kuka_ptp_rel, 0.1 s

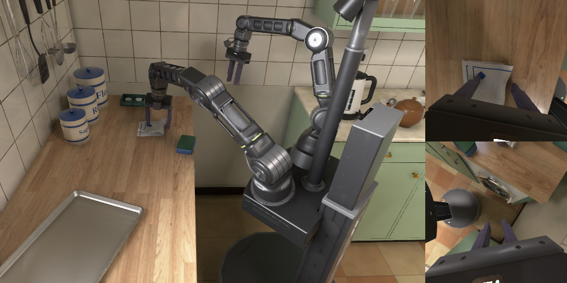R joints -26 19 -23 81 -3 80 -85, 530 -185 176, 2 17 -98, 100 -2 2, 30. L joints -8 51 0 56 -23 74 -39, 662 167 23, 4 3 -100, -79 -61 -5, 82. Torso joints 527. Camera -315 967 824, 52 -63 -58, -75 -66 5

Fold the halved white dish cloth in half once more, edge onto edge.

L: PTP_REL {A1 -0.07, A2 -0.03, A3 0.16, A4 -1.53, A5 0.42, A6 1.25, A7 0.03}
L: GRIP(110.0)
